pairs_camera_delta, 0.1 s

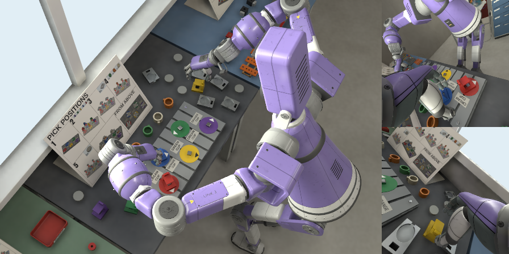R 33 -207 1841, -2 46 89, -98 -18 7, 61, tips 15 9 125, 24 85 126, 7 85 125, -10 40 66. L -155 139 1596, -2 47 88, -87 43 -25, 56, tips 15 -11 125, 24 -82 126, 6 -82 125, -10 -41 66. Base. Camera 1623, 2 -46 -89

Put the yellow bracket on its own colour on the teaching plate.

R: position x=+0 y=+0 z=+0 grip=-1 thumb thumb_x=+0 thumb_y=+0 thumb_z=+0 index index_x=+0 index_y=+0 index_z=+0 middle middle_x=+0 middle_y=+0 middle_z=+0 ring ring_x=+0 ring_y=+0 ring_z=+1 | L: position x=-9 y=+12 z=-15 rotation rx=+1.0 ry=-9.0 rz=-17.3 grip=+1 thumb thumb_x=+0 thumb_y=+1 thumb_z=+0 index index_x=+0 index_y=-1 index_z=+0 ring ring_x=+0 ring_y=+0 ring_z=+0 | base forward=+0 left=+0 turn_left=+0.0
